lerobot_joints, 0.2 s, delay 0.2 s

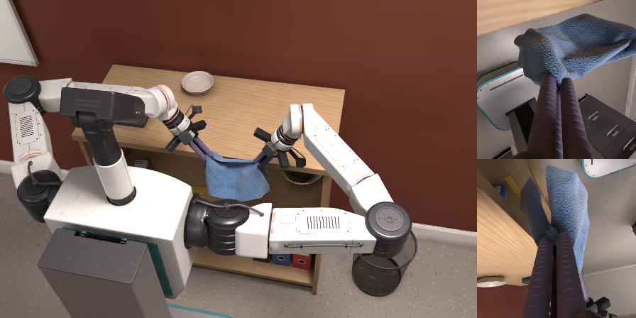R joints 77 85 107 128 88 86 77, 445 -240 462, 1 51 -86, -87 -42 -25, 8. L joints 95 39 87 124 -65 -66 -79, 446 -69 463, -1 -53 -85, -1 -85 53, 8. Torso joints 699. Camera -610 -492 1731, 63 19 -75, 23 -97 -6
{"right_j1.pos": 76.7, "right_j2.pos": 84.7, "right_j3.pos": 106.6, "right_j4.pos": 128.5, "right_j5.pos": 88.3, "right_j6.pos": 86.0, "right_j7.pos": 76.6, "right_grip.pos": 7, "left_j1.pos": 95.0, "left_j2.pos": 38.5, "left_j3.pos": 87.3, "left_j4.pos": 123.8, "left_j5.pos": -64.8, "left_j6.pos": -66.2, "left_j7.pos": -78.8, "left_grip.pos": 7, "t1.pos": 698.6}

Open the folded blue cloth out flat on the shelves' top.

{"right_j1.pos": 76.4, "right_j2.pos": 84.8, "right_j3.pos": 106.2, "right_j4.pos": 128.6, "right_j5.pos": 88.1, "right_j6.pos": 85.3, "right_j7.pos": 76.6, "right_grip.pos": 4, "left_j1.pos": 94.7, "left_j2.pos": 38.5, "left_j3.pos": 86.9, "left_j4.pos": 123.8, "left_j5.pos": -65.7, "left_j6.pos": -65.8, "left_j7.pos": -78.9, "left_grip.pos": 4, "t1.pos": 699.2}
